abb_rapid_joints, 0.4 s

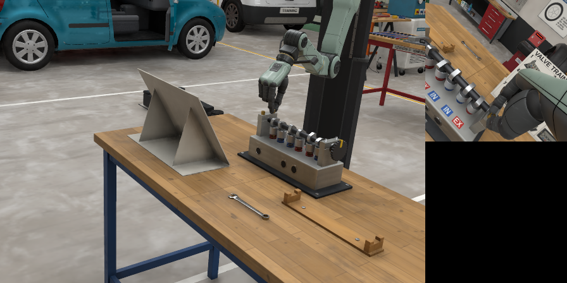R joints 23 17 102 -4 -82 5, 634 -223 1044, 1 0 -100, 88 -48 0, 0, tips 20 43 149, 25 68 150, 8 54 75, -13 52 67. Torso joints 801. Base. Camera 2388 -58 1549, -92 -20 -35, -23 97 7
MoveAbsJ [22.5,17.1,102.3,-3.5,-82.3,5.4], vmax, fine, tool0;
g_MoveTo 0.0;
Set_thumb [19.8,42.5,148.7];
Set_index [25.0,67.8,150.3];
Set_middle [8.2,54.2,75.2];
Set_ring [-13.4,51.8,67.3];
Set_torso [801.1];
Set_base [0.0,0.0,0.0];

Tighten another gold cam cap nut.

MoveAbsJ [16.0,18.7,100.1,-21.3,-87.7,31.4], vmax, fine, tool0;
Set_thumb [28.6,66.7,139.6];
Set_index [25.9,46.4,141.2];
Set_ring [-13.4,51.8,67.2];
